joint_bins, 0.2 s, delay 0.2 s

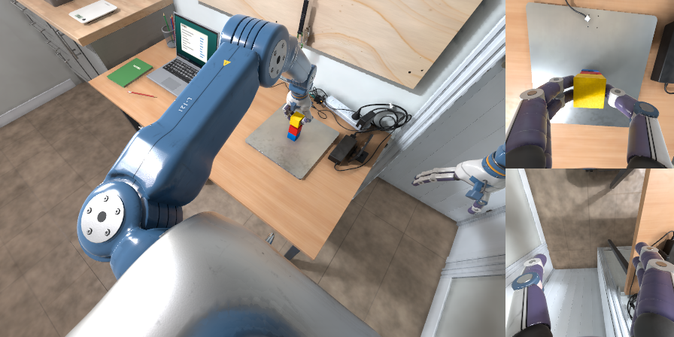R joints 119 0 67 0 -52 -90, 659 -225 202, 0 0 -100, 0 100 0, 126, tips 0 -75 146, 12 74 147, -12 74 147. L joints 109 7 61 -1 -35 84, 706 290 127, 20 0 -98, 1 -100 0, 35, tips 0 26 145, 12 -26 146, -12 -26 146. Torso joints 762. Camera 132 43 767, 38 33 -87, 63 -77 -1

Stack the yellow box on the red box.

128 128 128 128 128 128 255 128 128 128 128 128 128 128 128 128 127 128 129 129 129 127 41 128 128 128 128 128 128 128 128 128 128
